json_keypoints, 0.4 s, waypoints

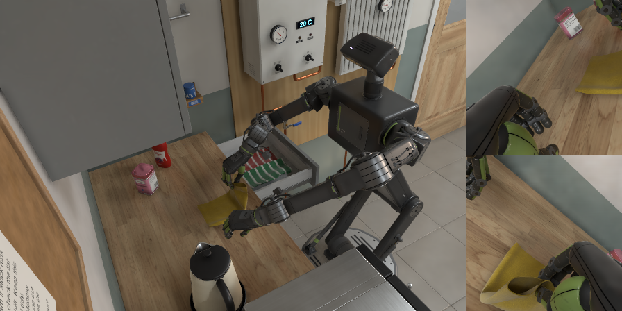R 561 -109 1028, 11 0 -99, 99 0 11, 0, tips 16 47 121, 21 58 126, 4 55 124, -12 51 122, -28 54 109. L 649 89 1006, 18 -17 -97, -69 68 -25, 21, tips 15 -29 124, 21 -65 125, 4 -65 125, -12 -65 122, -28 -68 109. Base. Camera 939 859 2002, -29 -73 -62, -89 44 -9
{"right": {"points": [547.8, -109.9, 1146.9, 551.2, -109.3, 1026.5, 571.1, -109.4, 1028.7], "thumb": [16.0, 47.2, 121.1], "index": [21.2, 57.8, 125.8], "middle": [4.2, 55.2, 124.1], "ring": [-12.5, 51.4, 121.9], "little": [-27.7, 53.6, 109.4]}, "left": {"points": [626.7, 109.8, 1121.6, 634.4, 103.0, 1000.3, 662.8, 74.8, 1010.7], "thumb": [14.9, -28.7, 124.1], "index": [20.6, -65.3, 125.0], "middle": [4.2, -64.8, 125.1], "ring": [-12.5, -65.4, 121.7], "little": [-27.8, -67.6, 109.1]}, "base": [0.0, 0.0, 0.000]}

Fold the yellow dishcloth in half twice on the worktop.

{"right": {"points": [557.9, -109.8, 1149.4, 557.5, -108.9, 1028.9, 577.4, -109.0, 1030.5], "thumb": [18.1, 64.9, 112.1], "index": [19.9, 40.7, 118.7], "middle": [4.2, 49.2, 122.1], "ring": [-12.5, 52.2, 121.9], "little": [-27.8, 53.5, 109.4]}, "left": {"points": [626.8, 110.0, 1121.2, 634.5, 103.2, 999.9, 663.0, 74.9, 1010.4], "thumb": [14.7, -28.7, 124.0], "index": [21.1, -65.4, 125.0], "middle": [4.4, -65.4, 125.2], "ring": [-12.5, -66.2, 121.8], "little": [-27.0, -67.1, 109.1]}}
